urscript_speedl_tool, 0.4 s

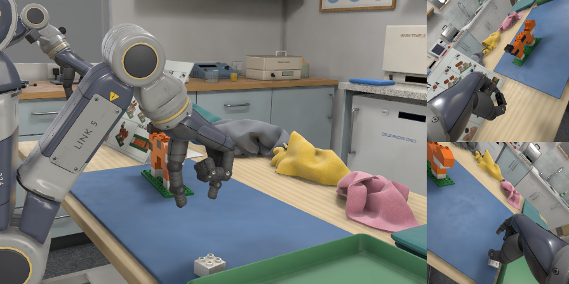R -19 230 683, 0 100 1, 78 -1 63, 26, tips 15 19 125, 15 75 126, 6 44 74, -10 40 66, -21 39 59. L -329 177 1220, 1 100 0, -100 1 -1, 15, tips 14 -26 125, 15 -68 126, 7 -45 62, -10 -43 56, -22 -42 51. Base. Camera 338, 0 22 98, 100 -2 0

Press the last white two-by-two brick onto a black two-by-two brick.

speedl(in_tool([-0.118, -0.049, 0.076, 0.02, 0.00, -0.13]), a=5) # right
rq_move(186) # right
set_thumb([0.000, 0.000, 0.000]) # right
set_index([0.000, 0.000, 0.000]) # right
set_middle([0.000, 0.000, 0.000]) # right
set_ring([0.000, 0.000, 0.000]) # right
set_little([0.000, 0.000, 0.000]) # right
speedl(in_tool([0.000, 0.000, 0.000, 0.00, 0.00, 0.00]), a=5) # left
rq_move(254) # left
set_thumb([0.002, 0.003, 0.000]) # left
set_index([0.001, 0.003, -0.002]) # left
set_middle([0.000, 0.000, 0.000]) # left
set_ring([0.000, 0.000, 0.000]) # left
set_little([0.000, 0.000, 0.000]) # left
set_base([0.000, 0.000, 0.000])
